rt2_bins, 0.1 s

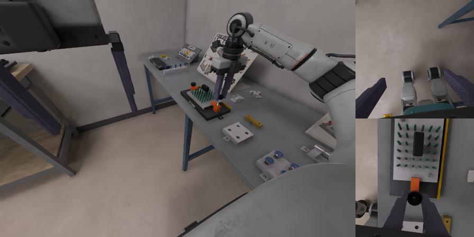R 485 -418 104, 0 0 -100, -7 -100 0, 30. L 371 31 248, 0 0 -100, 0 -100 0, 128. Base. Head -26 43. Camera 145 -36 402, 66 -32 -68, -44 -90 0

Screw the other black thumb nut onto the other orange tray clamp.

0 127 128 123 128 128 139 255 128 128 128 128 128 128 0 128 128 128 128 128
